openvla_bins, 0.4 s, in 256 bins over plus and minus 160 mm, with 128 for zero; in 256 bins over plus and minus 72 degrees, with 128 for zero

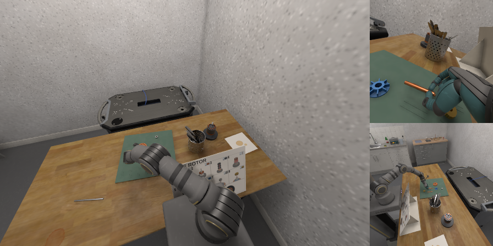R -193 221 857, 0 33 95, 99 -12 4, 0, tips 15 31 90, 16 47 92, 5 37 53. Base. Camera 817, 0 -71 -71

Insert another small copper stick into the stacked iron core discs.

167 84 130 131 124 102 0 128 128 128 128 128 128 128 128 128 128 128 128
